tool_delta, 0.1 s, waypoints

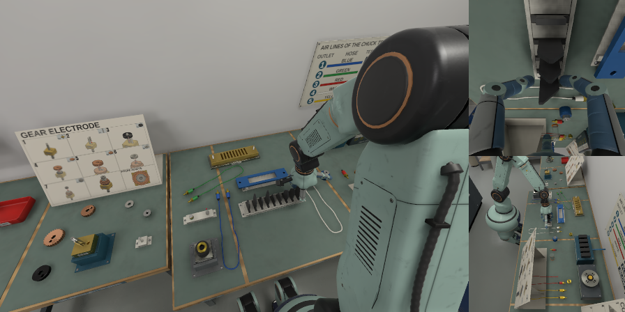R 268 599 387, 24 97 7, 24 -13 96, 102, tips 0 -32 147, 28 16 147, -98 57 127. Base. Camera 650, 0 72 69, 100 0 0

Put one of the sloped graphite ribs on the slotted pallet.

R500500501499500500499t500501500i500500500 B500500500
